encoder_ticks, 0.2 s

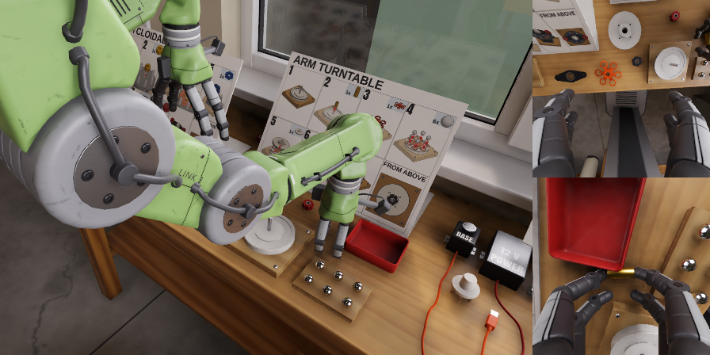R joints 1 2 32 51 148 103 -56, 512 -208 796, -1 0 -100, -93 -38 1, 31, tips 18 -24 146, 18 24 146, -18 21 145, -18 -20 145. L joints -24 -36 80 73 111 158 -135, 384 62 1016, 0 0 -100, 0 -100 0, 126, tips 18 74 147, 18 -74 147, -18 -74 147, -18 74 147. Torso joints 811. Base. Camera -8 -455 1389, 61 50 -62, 66 -75 4
2062,2074,2408,2630,3727,3220,1414,31,18,-24,146,18,24,146,-18,21,145,-18,-20,145,1773,1634,2954,2881,3313,3846,516,126,18,74,147,18,-74,147,-18,-74,147,-18,74,147,811,0,0,2048

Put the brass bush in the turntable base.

2061,2073,2410,2631,3725,3223,1414,16,18,-21,146,18,19,146,-18,19,145,-18,-19,145,1773,1634,2954,2881,3313,3846,516,126,18,74,147,18,-74,147,-18,-74,147,-18,74,147,811,0,0,2048
